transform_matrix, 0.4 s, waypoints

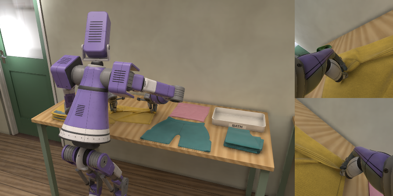R 506 -169 27, 13 1 -99, 98 14 13, 1, tips 14 38 125, 21 53 126, 4 55 125, -12 54 121. L 417 100 28, 9 5 -99, -86 -49 -10, 7, tips 15 -37 124, 21 -59 125, 4 -59 125, -12 -58 122. Base. Camera -1120 -777 879, 85 34 -39, 36 -93 -1
right matrix: -0.137 0.981 0.134 0.506 0.991 0.137 0.013 -0.169 -0.006 0.135 -0.991 0.027; gripper: 0.001; thumb: 0.014 0.038 0.125; index: 0.021 0.053 0.126; middle: 0.004 0.055 0.125; ring: -0.012 0.054 0.121
left matrix: 0.496 -0.864 0.089 0.417 -0.868 -0.493 0.051 0.100 0.000 -0.103 -0.995 0.028; gripper: 0.007; thumb: 0.015 -0.037 0.124; index: 0.021 -0.059 0.125; middle: 0.004 -0.059 0.125; ring: -0.012 -0.058 0.122
base: 0.000 0.000 0.000

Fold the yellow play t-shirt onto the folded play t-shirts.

right matrix: -0.138 0.990 0.026 0.479 0.990 0.138 -0.002 -0.173 -0.006 0.025 -1.000 0.031; gripper: 0.026; thumb: 0.015 0.025 0.124; index: 0.021 0.070 0.125; middle: 0.004 0.069 0.125; ring: -0.012 0.067 0.121
left matrix: 0.495 -0.868 0.023 0.392 -0.869 -0.495 0.013 0.087 0.000 -0.027 -1.000 0.031; gripper: 0.033; thumb: 0.015 -0.022 0.124; index: 0.021 -0.071 0.125; middle: 0.004 -0.071 0.125; ring: -0.012 -0.072 0.122
